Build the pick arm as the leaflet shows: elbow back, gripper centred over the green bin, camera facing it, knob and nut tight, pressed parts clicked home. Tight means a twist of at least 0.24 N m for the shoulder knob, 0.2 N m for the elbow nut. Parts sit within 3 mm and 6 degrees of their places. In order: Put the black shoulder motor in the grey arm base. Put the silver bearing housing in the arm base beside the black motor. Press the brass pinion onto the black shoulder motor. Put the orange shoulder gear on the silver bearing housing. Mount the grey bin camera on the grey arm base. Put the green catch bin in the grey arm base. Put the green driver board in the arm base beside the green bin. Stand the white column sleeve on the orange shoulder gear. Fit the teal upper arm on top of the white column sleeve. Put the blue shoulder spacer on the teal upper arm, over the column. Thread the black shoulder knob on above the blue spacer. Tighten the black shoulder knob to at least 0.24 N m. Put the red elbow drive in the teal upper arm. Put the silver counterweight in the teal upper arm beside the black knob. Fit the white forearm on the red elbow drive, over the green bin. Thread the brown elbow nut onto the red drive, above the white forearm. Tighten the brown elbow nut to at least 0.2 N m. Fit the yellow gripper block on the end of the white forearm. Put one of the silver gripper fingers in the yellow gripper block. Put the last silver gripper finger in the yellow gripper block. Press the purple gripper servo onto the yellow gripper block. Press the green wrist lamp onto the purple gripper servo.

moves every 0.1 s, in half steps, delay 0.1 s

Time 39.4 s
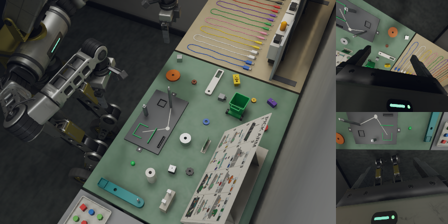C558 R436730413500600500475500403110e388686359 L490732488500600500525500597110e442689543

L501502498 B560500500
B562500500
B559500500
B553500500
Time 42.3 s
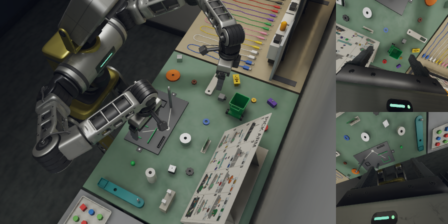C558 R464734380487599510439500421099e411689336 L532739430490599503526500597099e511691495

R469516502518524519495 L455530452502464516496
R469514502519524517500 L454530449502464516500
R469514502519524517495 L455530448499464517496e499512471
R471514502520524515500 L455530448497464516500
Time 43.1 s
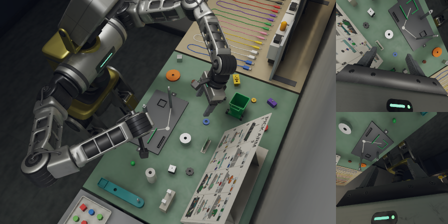C558 R452740381474586544414500449081e399699330 L513752408467594491473500596081e512698483

R472522503522524510497 L457530448494464515495
R475532502522524510500 L458528447491464516500
R480540500518520508500 L459530445489464515496
R487540501513512506500 L461528446490464513500e500510491
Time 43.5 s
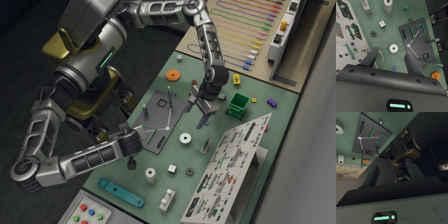C558 R446745381477575562406500465073e389706328 L504758397461589477448500586072e512703481

R494534499506506501500 L461528446490464513495
R498520499 L462528446488464512500
R500506500500500500500 L460530447487466510496
L462530448487466510500
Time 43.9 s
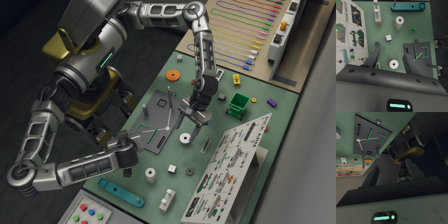C558 R444752381480571568404500471073e385710327 L495764385461583460428499569063e512706478

R500500500 L462532446487464510495
L465544445485464509500
L466554448484466506500
L472568459487472505500
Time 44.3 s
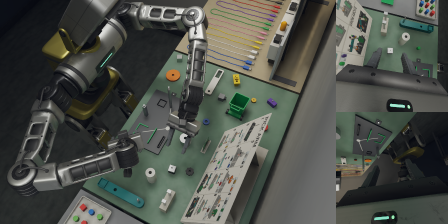C558 R444752381479571568404500471073e385710327 L487772374468576443412500548054e511707473

L480574471492480503500
L490566483495488502500
L497548492
L500526500
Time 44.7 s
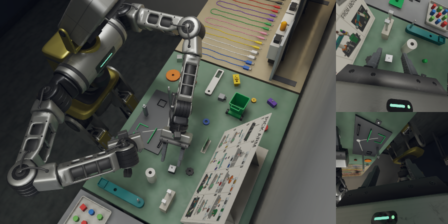C558 R444752381479571568404500471073e385710327 L483786367476571434406499534054e507710464

hold
hold
hold
hold
L503520499
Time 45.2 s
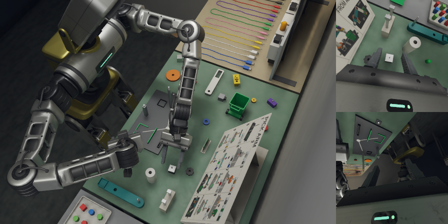C558 R444752381479571568404500471073e385710327 L483789367476571433406500534054e507712464

L503540499
L500550500
L502548501
L500540500
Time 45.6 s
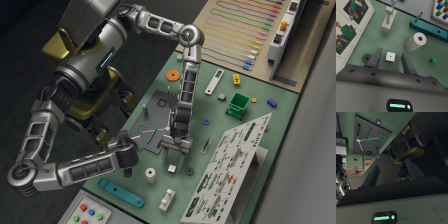C558 R444752381479571568404500471073e385710327 L483796367476571434406500534054e507717463

L500526500
L500512500
hold
hold
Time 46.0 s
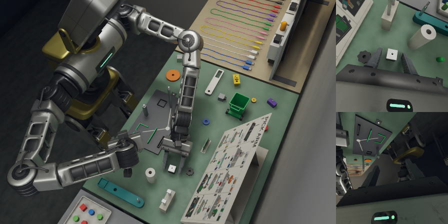C558 R444752381479571568404500471073e385710327 L483802367476571433406500534054e506723462

L500500500501500498460
L500500500501500498460
L500500500500500500460
L500500500500500500490
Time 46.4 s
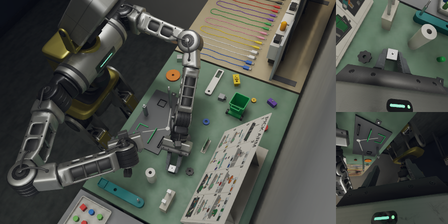C558 R444752381479571568404500471073e385710327 L483802367477571434406500534028e506722462

L500500500500500500490
L500500500500500500490
hold
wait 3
L500476500
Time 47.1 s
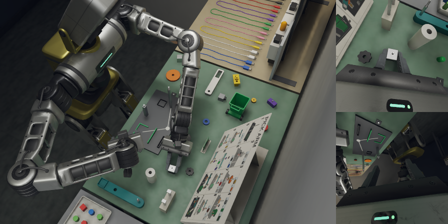C558 R444752381479571568404500471073e385710327 L483802367476571434406500534028e506722462

L500448500
L501418498
L499402502
L498394514
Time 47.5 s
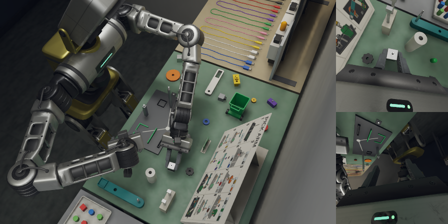C558 R444752381479571568404500471073e385710327 L483793367477571434406500534028e507714463

L493398530
L487414553500502500500
L482434577500504500500
L477460597499506502500
